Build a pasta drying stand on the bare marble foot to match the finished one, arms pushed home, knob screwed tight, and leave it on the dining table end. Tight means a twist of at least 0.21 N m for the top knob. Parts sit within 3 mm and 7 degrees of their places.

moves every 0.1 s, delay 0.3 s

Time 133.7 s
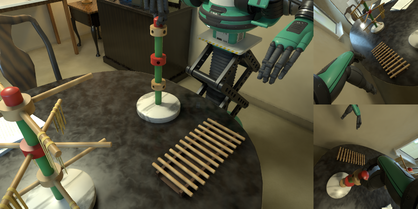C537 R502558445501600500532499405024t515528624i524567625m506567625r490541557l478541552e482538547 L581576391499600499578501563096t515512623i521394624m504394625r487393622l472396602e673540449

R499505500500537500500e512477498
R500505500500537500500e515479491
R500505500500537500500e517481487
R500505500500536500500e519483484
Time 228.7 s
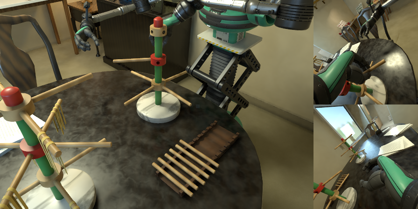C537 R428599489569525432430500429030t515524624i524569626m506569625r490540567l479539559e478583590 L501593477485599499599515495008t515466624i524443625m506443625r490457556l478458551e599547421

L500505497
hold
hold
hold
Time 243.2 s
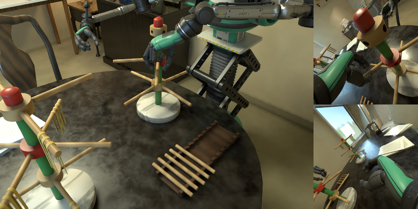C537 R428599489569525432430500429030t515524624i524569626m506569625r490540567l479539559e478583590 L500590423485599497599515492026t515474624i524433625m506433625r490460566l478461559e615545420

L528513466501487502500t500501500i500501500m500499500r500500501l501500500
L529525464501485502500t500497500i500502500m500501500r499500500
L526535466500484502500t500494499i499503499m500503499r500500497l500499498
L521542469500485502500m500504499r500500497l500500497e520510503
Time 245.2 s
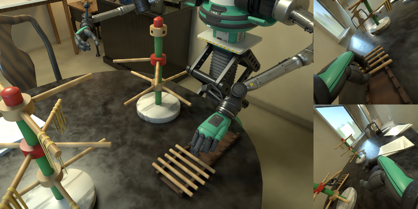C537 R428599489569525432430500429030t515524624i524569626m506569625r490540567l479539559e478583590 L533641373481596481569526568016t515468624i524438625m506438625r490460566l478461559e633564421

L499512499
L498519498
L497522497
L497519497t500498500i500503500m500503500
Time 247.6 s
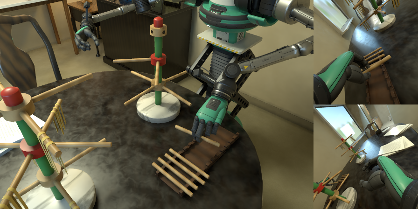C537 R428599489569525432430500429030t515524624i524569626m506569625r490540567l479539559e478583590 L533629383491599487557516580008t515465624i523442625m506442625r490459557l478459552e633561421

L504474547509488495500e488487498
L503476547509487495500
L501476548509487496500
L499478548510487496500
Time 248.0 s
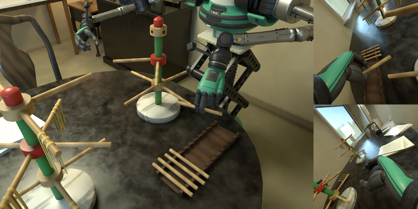C537 R428599489569525432430500429030t515524624i524569626m506569625r490540567l479539559e478583590 L536615402498600498543503590008t515465624i523442625m506442625r490457556l478458551e634557421

L497478547510487497500
L495480546510487497500e472485498
L493484541510489498500
L492488533508490498500
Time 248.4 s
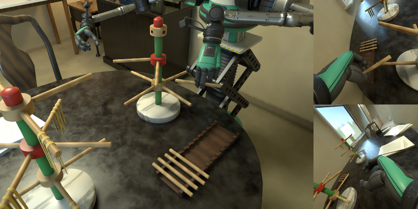C537 R428599489569525432430500429030t515524624i524569626m506569625r490540567l479539559e479583590 L537604423502599511525489596008t515465624i523442625m506442625r490457556l478458551e627552420

L493492524506492499500
L494497517505494499500
L496500511
L498503505502499500500
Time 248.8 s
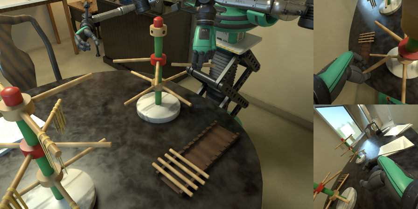C537 R428599489569525432430500429030t515524624i524569626m506569625r490540567l479539559e478583590 L534595439502597523509477597008t515465624i523442625m506442625r490457556l478458551e616547419

hold
hold
hold
L498504501
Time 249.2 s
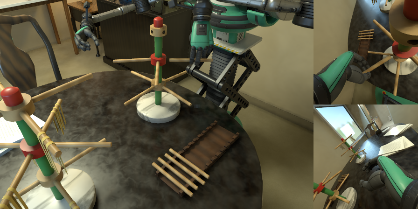C537 R428599489569525432430500429030t515524624i524569626m506569625r490540567l479539559e478583590 L532594443501596527505473596008t515465624i523442625m506442625r490457556l478458551e612546419

L495504501500500501500
L494504501
L495504501
L496505501
L496505500
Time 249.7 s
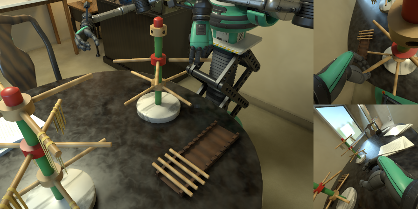C537 R428599489569525432430500429030t515524624i524569626m506569625r490540567l479539559e478583590 L531594443500596528506472596008t515465624i523442625m506442625r490457556l478458551e611546419

L496505500
L497504500
hold
hold
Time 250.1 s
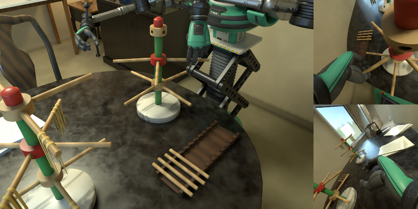C537 R428599489569525432430500429030t515524624i524569626m506569625r490540567l479539559e478583590 L529594443500596528506472596008t515465624i523442625m506442625r490457556l478458551e609546420

hold
L496505501500499501500
L493505502
L492505502500499500500
L493505501500499500500
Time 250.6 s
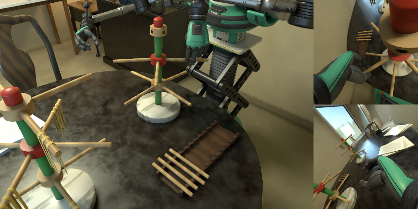C537 R428599489569525432430500429030t515524624i524569626m506569625r490540567l479539559e478583590 L529594443500596528506472596008t515465624i523442625m506442625r490457556l478458551e609546420

L494505501
L496504501
L498504500
hold
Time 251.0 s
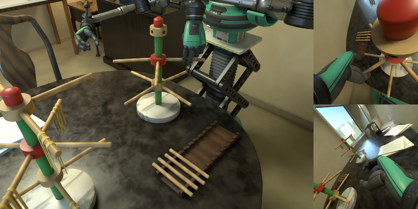C537 R428599489569525432430500429030t515524624i524569626m506569625r490540567l479539559e478583590 L525594444499596528504472596008t515465624i523442625m506442625r490457556l478458551e606546420

hold
hold
L499504500t501496499i500502499m500502499
Lt501500500i500500501m500501500
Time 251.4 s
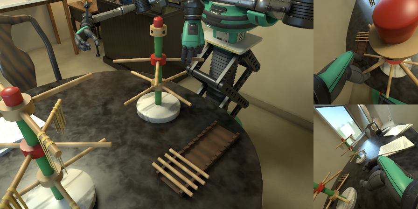C537 R428599489569525432430500429030t515524624i524569626m506569625r490540567l479539559e478583590 L525594444499596528504472596008t514465624i523442625m506442625r490457556l478458551e605546420

Lt500501500i500499500m500499500
Lt500502500i500498500m500498500
Lt500502500i500497500m500497500
Lt500503500i500497500m500497500
Lt501506500i500493500m500493500r500500503l501502502
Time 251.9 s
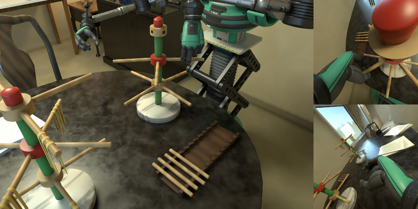C537 R428599489569525432430500429030t515524624i524569626m506569625r490540567l479539559e478583590 L524594444499596528504472596010t514466624i523441626m506442626r490457556l478458551e605546420

L500504500r500501504l500501503
L500498499t501504500r500502507l500502506
L500490496t501498500i500502500m500502500r500502508l500501507
L501484493500501500500t501496499i500502499m500502499r500501505l501501505e505489501
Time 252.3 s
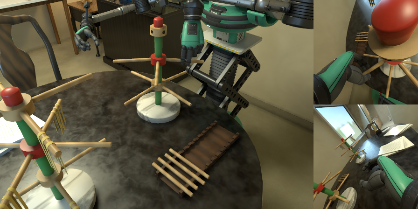C537 R428599489569525432430500429030t515524624i524569626m506569625r490540567l479539559e478583590 L524593444499596528504472596018t514470624i523437625m506437625r490457557l478459551e604546420

L502482490499502500500t500499500i500501500m500501500
L503487481496505500500t500499500i500501500m500501500
L506496469493509500500t500495499i500503499m500503499r500500499l500500499
L508510458492511501500t501492498i500504499m500504498r500500497l500500497
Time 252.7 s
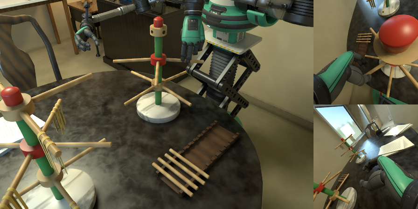C537 R428599489569525432430500429030t515524624i524569626m506569625r490540567l479539559e478583590 L524588443499596528505472596021t515471624i523435625m506435625r491460565l478461559e605543421

L509521453492512502500t500499500i500501500m500501500r500500501l500500501
L508530452491512502500t500501500r500500501l500500501
L507536454491512502500t499505502i500498501m500498502r499500502l500500502
L506541457491512503500t500501500i500499500m500499500e526515500
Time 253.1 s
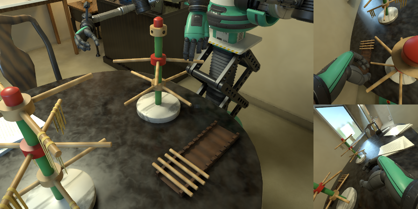C537 R428599489569525432430500429030t515524624i524569626m506569625r490540567l479539559e478583590 L526584430501598520516480597013t515466623i523438624m506438624r491460564l479461558e612543420

L504544459491512503500t500502501m500501500e522513501
L502546461490512504500t500500501i500501500m500501500
L500548463491513504500
L498550465491513505500
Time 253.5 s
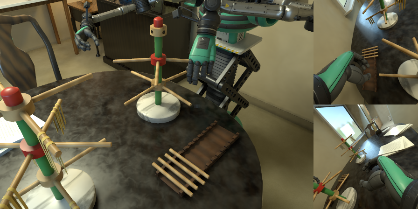C537 R428599489569525432430500429030t515524624i524569626m506569625r490540567l479539559e478583590 L529597410501600507533493594017t515469624i523437625m506437625r490460566l479461560e623550419

L496550465491513506500t500500499
L495550465492513506500
L495549465492512506500
L496545468493511506500e494511499
